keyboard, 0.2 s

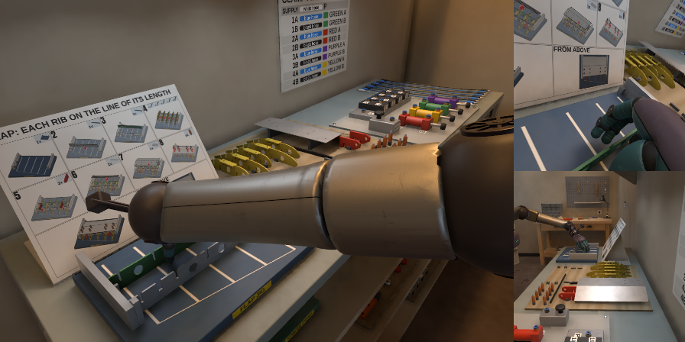R -178 403 506, -22 95 21, 15 -18 97, 48, tips 17 13 124, 23 75 125, 6 77 125, -10 40 65, -21 39 59. Base. Camera 444, -3 46 89, 100 7 0

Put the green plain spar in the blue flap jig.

> d1 r7 q1 z12 thumb -1 3 1
